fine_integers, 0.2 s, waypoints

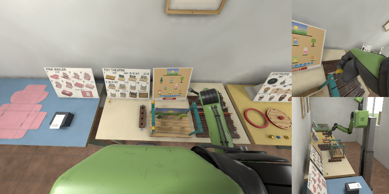R 449 -341 1100, 7 -3 -100, 72 -69 7, 13, tips 15 33 124, 25 59 125, 6 62 125, -10 43 56. Base. Camera 117 2 1664, 51 2 -86, 3 -100 0
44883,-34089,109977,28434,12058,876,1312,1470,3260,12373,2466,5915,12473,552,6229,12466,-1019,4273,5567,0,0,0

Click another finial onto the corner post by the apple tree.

44907,-34041,109863,28438,12082,888,0,1739,5779,11370,2103,4451,11864,543,4844,11867,-1016,4235,5587,-1,0,-2
